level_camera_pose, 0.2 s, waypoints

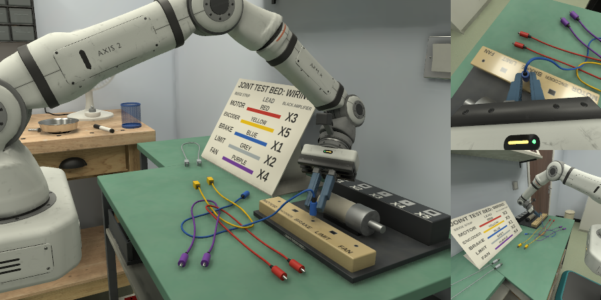R 178 297 716, -37 71 -60, -85 1 53, 13. Base. Camera 372, 0 26 97, 100 -1 0
R545574429463571440415501553013 B500500500

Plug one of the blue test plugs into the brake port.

R544577429463571440415501553000 B500500499
